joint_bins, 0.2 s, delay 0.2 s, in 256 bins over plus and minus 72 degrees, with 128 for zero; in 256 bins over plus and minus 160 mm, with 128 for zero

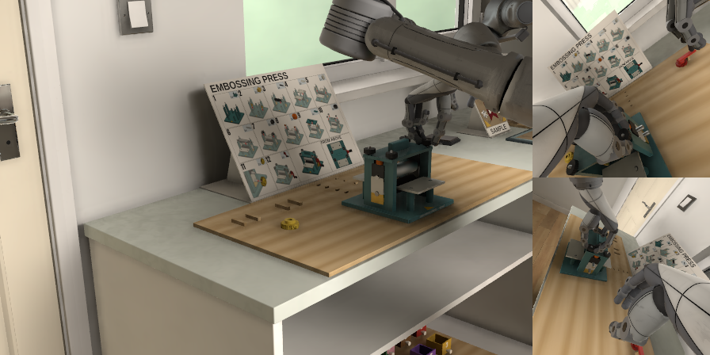R joints 89 88 -76 123 111 -50 -7, 565 -254 956, 1 0 -100, 51 86 1, 29, tips 15 28 134, 25 73 135, 7 73 135, -11 43 71. L joints 104 36 -87 129 66 -89 120, 528 -50 914, 0 1 -100, -100 -5 0, 17, tips 16 -33 134, 25 -67 135, 6 -66 135, -11 -43 68. Torso joints 555. Base. Camera -282 1229 1281, 69 -67 -29, -70 -71 -3

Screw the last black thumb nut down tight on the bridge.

128 128 128 128 128 128 128 72 128 128 128 128 128 128 128 128 128 128 128 128 125 136 129 126 134 157 82 3 128 125 126 128 129 127 128 129 128 128 127 126 128 128 128 128
